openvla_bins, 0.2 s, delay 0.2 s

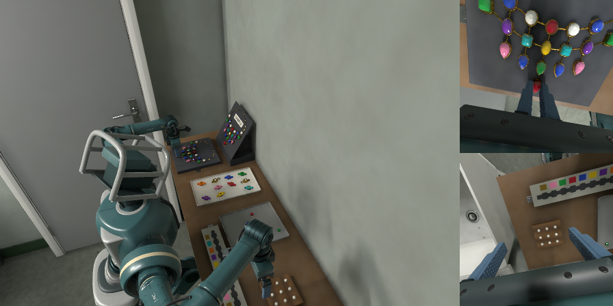R 84 371 948, 5 78 63, -31 -59 75, 110. L -288 5 1735, 5 78 63, 31 58 -75, 13. Base. Camera 1124, -5 -78 -63

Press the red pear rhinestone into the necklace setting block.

128 128 128 128 128 128 255 128 130 130 128 128 128 0 128 128 128
